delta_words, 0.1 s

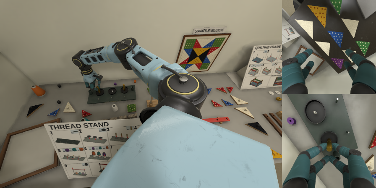R -310 563 495, 0 100 0, -31 0 -95, 7, tips 19 -10 130, 19 12 130, -19 5 130, -19 -4 130. L -480 319 -189, 0 100 0, -55 0 -83, 80, tips 18 48 131, 19 -48 131, -19 -49 131, -19 48 131. Base. Head -64 52. Camera 632, 0 79 61, 100 0 0

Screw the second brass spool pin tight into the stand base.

R right 1 away 3 cw 13 close 7t499524486i500465476m500467474r500535472 L right 0 open 1t500500500i500500500m500500500r500500500 B500500500
